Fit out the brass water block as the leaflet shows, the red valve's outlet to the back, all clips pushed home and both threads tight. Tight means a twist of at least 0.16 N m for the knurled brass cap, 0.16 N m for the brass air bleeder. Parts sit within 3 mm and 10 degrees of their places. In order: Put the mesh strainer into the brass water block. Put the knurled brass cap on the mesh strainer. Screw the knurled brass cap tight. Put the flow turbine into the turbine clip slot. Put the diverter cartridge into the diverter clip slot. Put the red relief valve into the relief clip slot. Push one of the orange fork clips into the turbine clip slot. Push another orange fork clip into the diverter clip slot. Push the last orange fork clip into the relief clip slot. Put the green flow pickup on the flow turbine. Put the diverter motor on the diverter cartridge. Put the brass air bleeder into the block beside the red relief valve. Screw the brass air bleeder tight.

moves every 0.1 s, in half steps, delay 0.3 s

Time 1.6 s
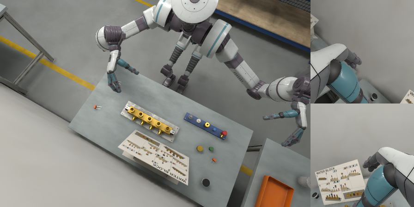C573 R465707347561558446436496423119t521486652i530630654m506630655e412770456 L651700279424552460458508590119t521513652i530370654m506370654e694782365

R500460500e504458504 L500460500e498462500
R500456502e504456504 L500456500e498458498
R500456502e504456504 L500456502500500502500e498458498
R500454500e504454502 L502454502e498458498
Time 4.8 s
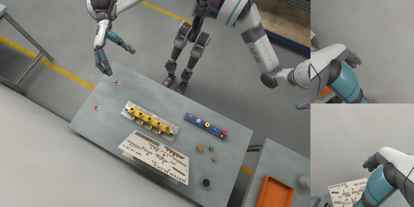C573 R465657346561558446436496423119t521486652i530630654m506630655e424715468 L650649278424552460458508590119t521514652i530371654m506370654e689732366

hold
hold
R491510510502494504500t500501500i500499500m500499500 L494514502502506494500t500499500i500504501m500501500
R481524523504486508500t500504501i500496501m500495500 L488532503507514488500t500496501i500507501m500505500
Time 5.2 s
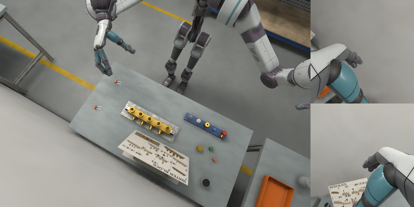C573 R465657346561558446436496423119t521486652i530630654m506630655e424714468 L650649278424552460458508590119t521514652i533371654m509370654e689732366

R468540536505478512500t500508501i500493501m500492500 L480552505509522480500t500493501i500510501m500508500
R461550548507470518500t500510501i500490501m500490500 L474568507509528474500t500490501i501510500m500510500
R457560556507466524500t500511500i500490500m500489500 L470582508510534468500t500489501i501510500m500511500
R457566558507464528500t500510500i500490500m500489500 L468588508508536466500t500489500i500510500m500511500
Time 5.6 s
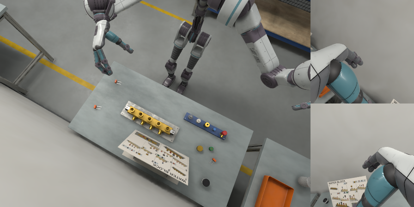C573 R462661350562561451441495419117t521489653i530627654m506627654e423715471 L649654279425557467465508593116t522511652i533377655m509373654e689732367

R461568558506462530500t500510500i500490500m500489500 L466592508506538464500t500489500i500510500m500511500
R465568560504462534500t500510500i500490500m500489500 L464592508504538464500t500489500i500511500m500511500
R467570560502464536500t500511500i500489500m500489500 L464592508502538464500t500490500i500511500m500511500
R469570562500464538500t500511500i500490500m500489500 L463592510498538464500t500490500i500511500m500511500
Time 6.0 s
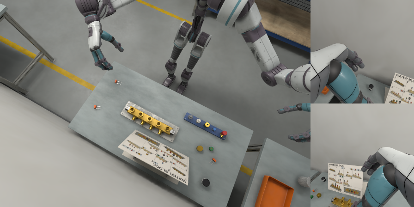C573 R453675362559575469465490407090t522503653i530613655m506613654e421717484 L642673282435575488491507599088t522497654i534390655m509387654e692733370

R471572563498464538500t500511500i500489500m500489500 L461592512496538464500t500491500i500510500m500511500
R471572563496466540500t500510500i500495500m500495500 L461592514494538464500t500490500i500511500m500511500
R473574563494468540500t500502500i500495500m500495500 L463594514490538465500t500491500i500511500m500511500
R475576565494468540500t500502500i500497500m500497500 L463594514488538467500t500490500i500506500m500511500
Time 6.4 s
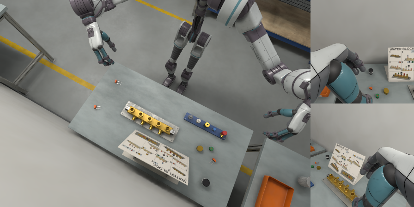C573 R446691376542589483494484402063t522516653i530600655m506599655e420718497 L635694284458590504521506598062t522485653i534404655m509401655e695734374

R475576565492470538500m500499500e514512585 L461596516486538469500t500490500i500506500m500505500
R475576565490472538500t500511499i500492499m500497499 L463596516482540469500t500495500m500505500
R475578565490472536500t500502500i500499500m500499500 L463596516480540471500t500492498i499507498m500505498
R475576565492474536500i500501500 L463592518477538473500t500499500i500501500m500501500
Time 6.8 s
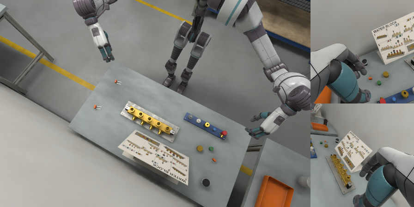C573 R439707390518597485523481405051t522521653i530593655m506593654e421720514 L628715287484599505549504587038t522473654i534415655m509415655e697736378

R475572559492478532500e521476597 L467588518477534475500m501500500
R477566555492480530500e519466593 L471582516479532479500t501492498i500503499m500503499
R477560551493480528500 L473576515479532483500t500499500i500499500m500500501
R479562549495482526500e526488567 L475578515479530485500m500499501
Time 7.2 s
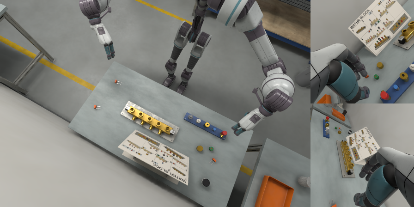C573 R432724403495597478546483413046t521525653i530591655m506592654e425721535 L621736290506599491573502569028t522467653i533420654m509418654e699740385

R477558547495482526500e537528550 L475572515477528485500t499503501m500498501
R475562549497482526500e546546544 L477574515477530485500
R473566551497482526500e546538546 L477576515477530487500
R476548543497486522500 L481558513480524491500
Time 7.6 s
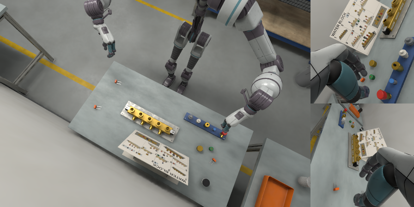C573 R426737413478593471561489421048t521524653i530592655m506592654e430716554 L616752293514595472587502550027t522466653i534419655m509418655e700745394

R484540531499490516500 L487548511486518495500
R491518514 L492522504492510498500
R498508504502500504500
hold
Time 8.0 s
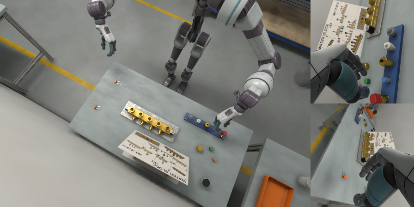C573 R421749423467587464571497429048t522524653i530592655m506592654e440724564 L611766295515588455595500532028t521466653i534418655m509418655e701750403

L500500500500500500500
L500500500
L500502498508500504500
L496508494520500509500
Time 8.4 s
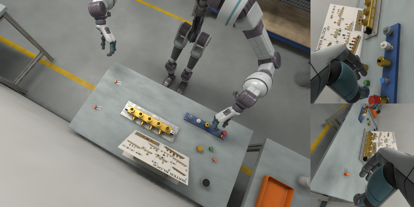C573 R420750424465586464571500430048t522524653i530592655m506592654e442725566 L611768295515587453596500529028t521466653i534418655m509418655e702750405

L495518490527502511500
L495528490533502514500
L496538492533500514500e481504475
L500548494529500514500
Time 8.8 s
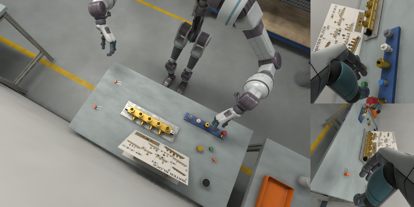C573 R420750424465586464571500430048t522524653i530592655m506592654e442725566 L610770295511591461596501529028t521466653i534418655m509418655e702749402

L502556496527502511500
L502556494527502511500
L500546496524502509500
L500534496518500507500
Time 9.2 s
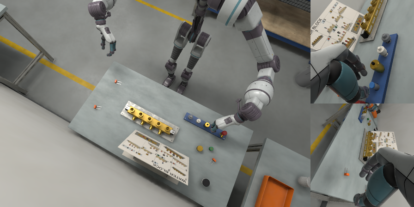C573 R420750424465586464571500430048t522524653i530592655m506592654e442725566 L609779294501599483596504529028t521466653i534418655m509418655e698750397

L500520498510500505500
hold
hold
Lt500499500i500501500m500501500
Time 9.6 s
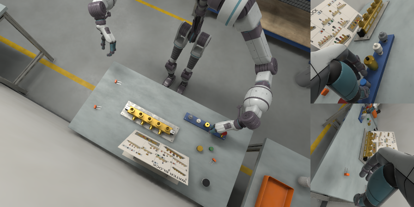C573 R420750424465586464571500430048t522524653i530592655m506592654e442725566 L609788294495600499596505529028t521466653i534418655m509418655e695751394

L502500500t500495500i500505500m500505500
hold
Lt500495500i500506500m500505500
Lt500496500i500506500m500505500
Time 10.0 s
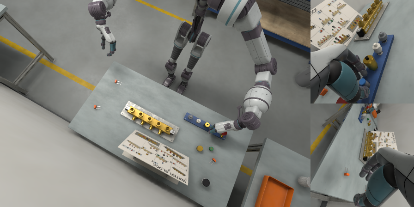C573 R420750424465586464571500430048t522524653i530592655m506592654e442725566 L609789294495600499596505528027t521466653i534419655m509418655e694752394

Lt500496500i500506500m500505500
Lt500496500i500506500m500505500
Lt500499500i500501500m500501500
Lt500494498i499503498m500503498
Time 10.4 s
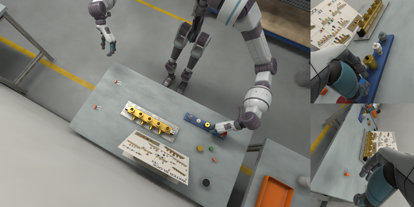C573 R420750424465586464571500430048t522524653i530592655m506592654e442725566 L609789294495600499596505528014t522460653i534426655m509425655e694752394

Lt501487496i499505498m500505497
L500498500t502483494i499508497m499507496
L500480500t501485495
L500458500t501485495i498508497m499508497
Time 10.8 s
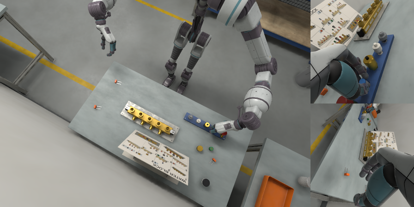C573 R420750424465586464571500430048t522524653i530592655m506592654e442725566 L609789294495600499596505528011t522459653i534428655m509427654e694752394

L492442500500502500500t501486496
L478438501500504500500
L454442500500508498500
L432452498500510500500
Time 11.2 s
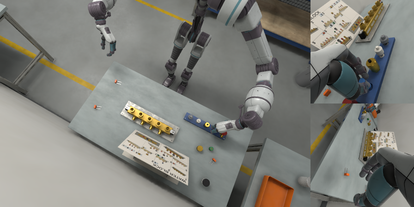C573 R420750424465586464571500430048t522524653i530592655m506592654e442725566 L609783294495600499596505528008t522457652i534429654m508427654e695750393

L414464497500514500500e457500446
L404474499502516500500e443506443
L398480501502518500500e435508442
L398482501500518502500
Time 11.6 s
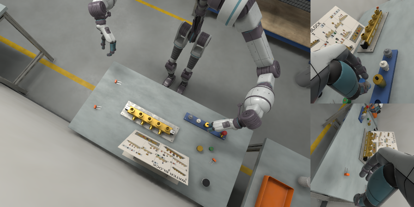C573 R420750424465586464571500430048t522524653i530592655m506592654e442725566 L598771294495600499597505522008t522457653i534429654m508427654e693746385

L398488503500518502500
L398486499500516502500
L398486499500516502500
L398488501498516502500
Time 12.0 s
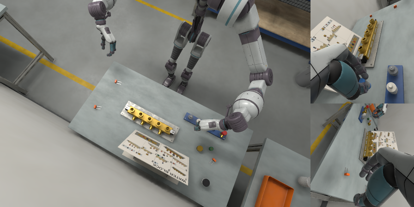C573 R420751424465586464571500430048t522524653i530592655m506592654e442725565 L577767294496600500599504509008t522457653i534429654m508427654e679747372

L398488501498518500500
L400486501500518500500
L398486501500516502500
L402492501500516502500
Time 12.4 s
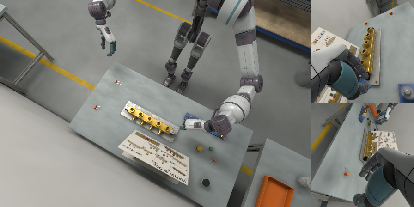C573 R420750424465586464571500430048t522524653i530592655m506592654e442725565 L555765294496600500600504497008t522457653i534429654m508427654e662749362

L416498502500514502500
L434502501500510500500
L462510500498506500500
L486516501t500486496
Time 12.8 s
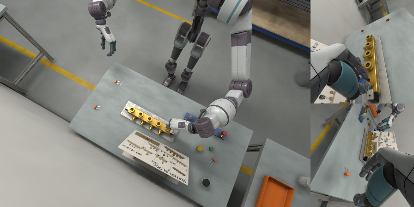C573 R420750424465586464571500430048t522524653i530592655m506592654e442725565 L533763294496600502599505484008t522457653i534429654m508427654e642748353

L500512500
L502504500500500502500
hold
hold
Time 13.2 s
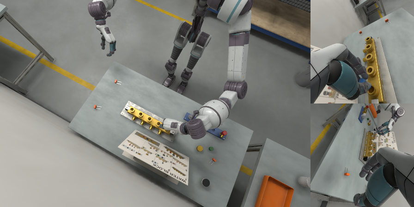C573 R420751424465586464571500430048t522524653i530592655m506592654e442725565 L526765294496600501598504480008t522457653i534430654m508427654e634748351

hold
L500504498498500498500
L500508498496500496500
L500510498
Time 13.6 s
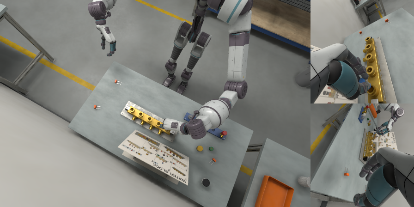C573 R420750424465586464571500430048t522524653i530592655m506592654e442725566 L526765294495600501598505480008t521457653i534430654m508427654e634748352

L498510500498500498500
L498510500
L500510500
L500510500
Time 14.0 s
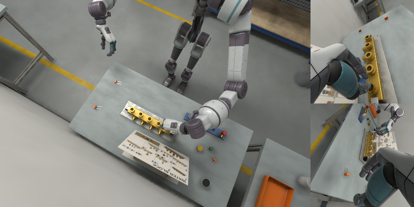C573 R420750424465586464571500430048t522524653i530592655m506592654e442725566 L526767293497600499598503480008t521457653i534430654m508427654e634748352

L500510500
L500510500
L500512500
L500512502
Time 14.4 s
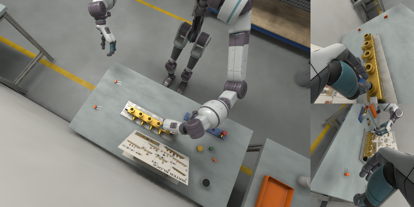C573 R420750424465586464571500430048t522524653i530592655m506592654e442725566 L526769293498600499598502480008t521457653i534430654m508427654e634749352

L500510502
L500510500
L500510500e496508506
L500512500
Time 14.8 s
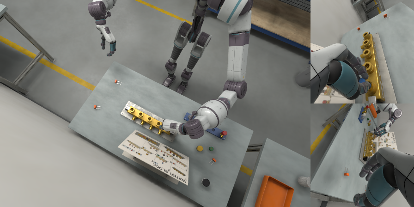C573 R420750424465586464571500430048t522524653i530592655m506592654e442725566 L526771293498600499598502480008t521457653i534430654m508427654e634749353

L500510500
L500508500
L500510500
L500512500
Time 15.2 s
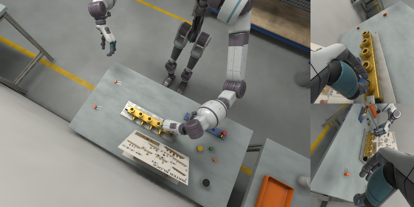C573 R420750424465586464571500430048t522524653i530592655m506592654e442725566 L526774293498600499598502480008t521457653i534430654m508427654e634751354

L500510500
hold
hold
Lt500485495i499507498
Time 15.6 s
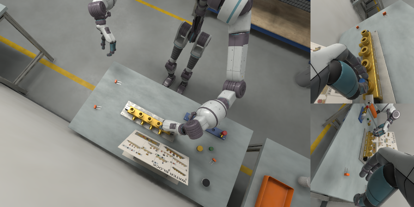C573 R420750424465586464571500430048t522524653i530592655m506592654e442725566 L526776293498600499598502480008t521457653i534430654m508427654e634751354

hold
Lt500489496i499505498m500506497
Lt500496499i499502499m500502499
L500498500t500501500i500499500m500499500
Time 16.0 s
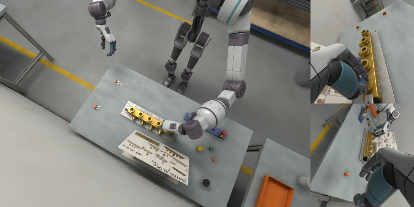C573 R420750424465586464571500430048t522524653i530592655m506592654e442725566 L526776293498600499598502480008t521457653i534430654m508427654e634752354

L500496500i500499500
L498496500t500501500i500499500m500499500
L498496500i500499500
Lt500503500i500497500m500497500
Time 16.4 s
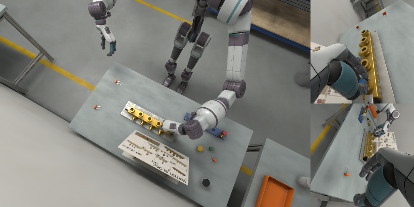C573 R420750424465586464571500430048t522524653i530592655m506592654e442725566 L526776293498600499598502480011t521458653i534429654m508426655e634752354

L500498500t500506500i500492500m500494500
hold
Lt500503500m501497500
hold
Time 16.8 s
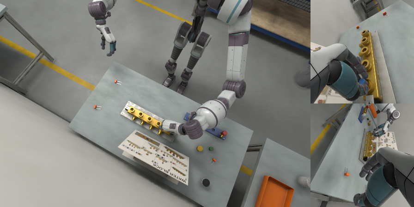C573 R420750424465586464571500430048t522524653i530592655m506592654e442725566 L526775293498600499598502480015t521461653i534426654m508424655e634751354

L500498500t500501500i500498500m501499500
L502486500t500504500i500495500m500495500
L504472498498500500500t500508500i500492500m500492500
L517470491496498500500t501510500i500490500m500490500
L533480484492494502500t501509500i500492500m500492500
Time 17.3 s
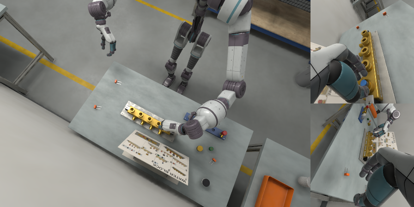C573 R420750424465586464571500430048t522524653i530592655m506592654e442725566 L526775293498600499598502480025t521465653i534420654m509419655e634751354

L556492473486490501500
L576498462480486503500
L587502454476484503500t500501500
L591506453474484501500
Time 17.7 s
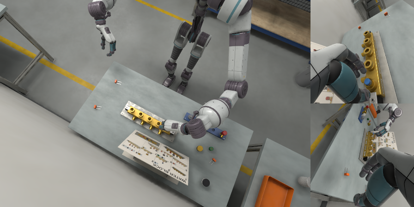C573 R420750424465586464571500430048t522524653i530592655m506592654e442725566 L530770291498600496598502482045t521475653i534409654m509409655e637750353

L591508453474484501500
L591508455474484501500
L591508455474482499500e570498536
L589510453474482497500e564498535
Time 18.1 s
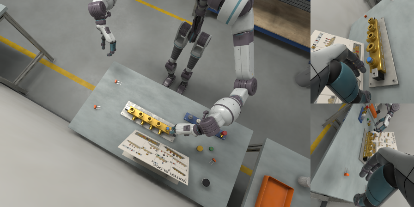C573 R420750424465586464571500430048t522524653i530592655m506592654e442725566 L547770282498598479600501493049t522477653i534407654m509407655e654749358

L585518454474484497500e558500537
L578528458476486497500
L562544469482490497500
L543556478486492497500
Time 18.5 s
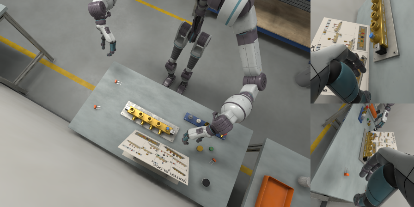C573 R420750424465586464571500430048t522524653i530592655m506592654e442725566 L567771271502592461600500506049t522477653i534407654m509407655e669748366

L525556487
L510546495496498498500
L500526500
hold
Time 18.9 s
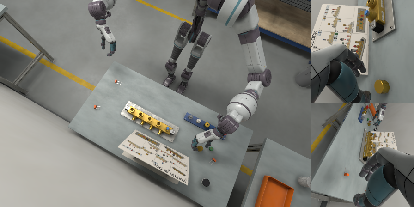C573 R420750424465586464571500430048t522524653i530592655m506592654e442725566 L581780263507586449599500514049t522477653i534407654m509407655e678750373

hold
hold
L502504496510500503500
L502508492522500505500
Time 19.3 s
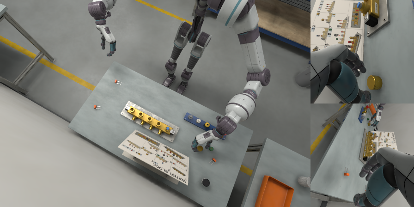C573 R420750424465586464571500430048t522524653i530592655m506592654e442725566 L582786262508585448599500515049t522477653i534407654m509407655e678751375

L501512490530500506500
L501516490534500504500
L500518492536498504500
L500516494536498506500
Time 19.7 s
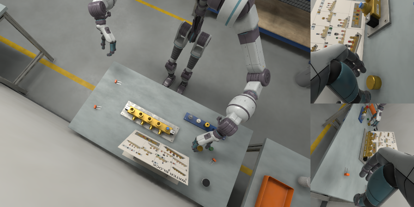C573 R420750424465586464571500430048t522524653i530592655m506592654e442725566 L582787262507589454599500515049t522477653i534407654m509407655e676750373

L500518494534500506500
L500520494534500506500
L500518494530500504500
L500512494522500503500
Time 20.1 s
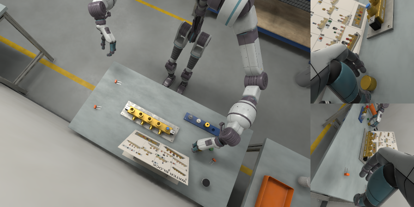C573 R420750424465586464571500430048t522524653i530592655m506592654e442725566 L582791261504597478599500515049t522477653i534407654m509407655e669748365

hold
hold
hold
hold
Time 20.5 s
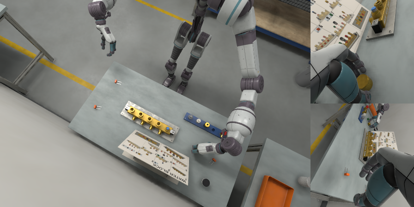C573 R420750424465586464571500430048t522524653i530592655m506592654e442725566 L582794261500600499599500515049t522477653i534407654m509407655e661747359

hold
L500502500502500500500t500497500i500503500m500504500
Lt500493500i500507500m500507500
Lt500490500i500510500m500510500
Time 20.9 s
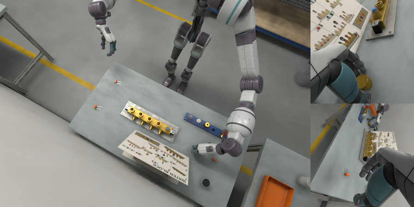C573 R420750424465586464571500430048t522524653i530592655m506592654e442725566 L582794261500600500599500515049t522477653i534407654m509407655e661747359

Lt500489500i500510500m500506500
Lt500496500i500505500m500506500
Li499502499m500503499
Lt501488497i498506498m499508497
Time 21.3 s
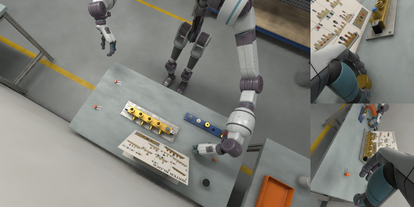C573 R420750424465586464571500430048t522524653i530592655m506592654e442725566 L582795261500600501599500515037t522471653i534414655m509414655e661747359

Lt502476493i498511497m499511495
Lt503473492i499512497m499512495
Lt502473492i499514496m500514495
L500498500
